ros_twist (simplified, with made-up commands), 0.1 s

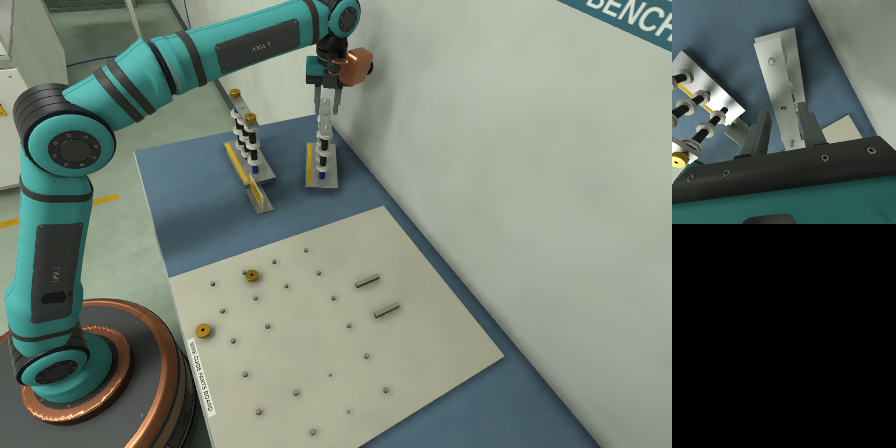R 855 -45 202, -1 0 -100, 79 -61 0, 36. Base. Camera 304 -654 701, 48 45 -75, 76 -64 10

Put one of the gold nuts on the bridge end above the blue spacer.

twist: {linear: {x: -0.147, y: -0.079, z: 0.021}, angular: {x: 0.00, y: 0.00, z: 0.62}}
gripper: {position: 0.036}
cmd_vel: {linear: {x: 0.000, y: 0.000}, angular: {z: 0.00}}
